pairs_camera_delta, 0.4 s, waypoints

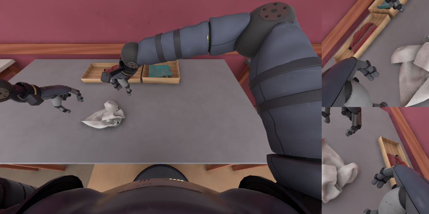R -178 -81 513, 0 59 81, -82 -46 34, 52, tips 15 13 124, 24 80 125, 6 80 125, -10 40 66, -22 39 59. L -408 -10 502, 0 58 81, -33 77 -55, 54, tips 15 -13 124, 24 -81 125, 6 -81 125, -10 -41 66, -21 -39 60. Base. Head 0 54. Camera 507, 0 -58 -81

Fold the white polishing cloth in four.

R: position x=+0 y=+0 z=+0 rotation rx=+0.1 ry=+0.1 rz=+0.0 thumb thumb_x=+0 thumb_y=+0 thumb_z=+0 index index_x=+0 index_y=+0 index_z=+0 middle middle_x=+0 middle_y=+0 middle_z=+0 ring ring_x=+0 ring_y=+0 ring_z=+0 little little_x=+0 little_y=+0 little_z=-1 | L: position x=+15 y=+57 z=+26 rotation rx=+0.4 ry=-4.3 rz=-6.0 grip=+1 thumb thumb_x=+0 thumb_y=+0 thumb_z=+0 index index_x=+0 index_y=+0 index_z=+0 ring ring_x=+0 ring_y=+0 ring_z=+0 little little_x=+0 little_y=+0 little_z=+0 | base forward=+0 left=+0 turn_left=+0.0
